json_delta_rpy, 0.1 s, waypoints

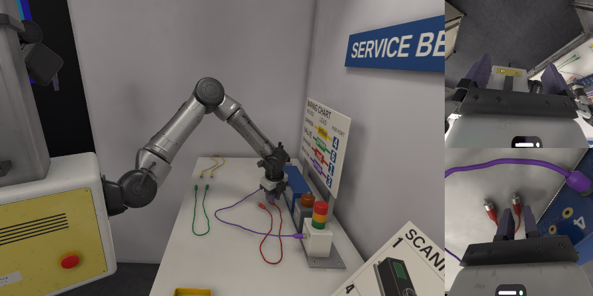R 18 -727 898, 16 -15 -98, 6 -98 16, 20. L 448 -9 1310, 0 0 -100, 0 -100 0, 94. Base. Camera -613 -159 1401, 83 -45 -34, -48 -88 0

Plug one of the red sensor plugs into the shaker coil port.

{"right": {"position": {"x": -1.1, "y": 0.8, "z": -19.2}, "rotation": {"roll": -0.1, "pitch": 0.0, "yaw": -0.1}}, "left": {"position": {"x": 0.1, "y": 0.0, "z": 1.1}}, "base": {"forward": 0.1, "left": 0.1, "turn_left": 0.0}}
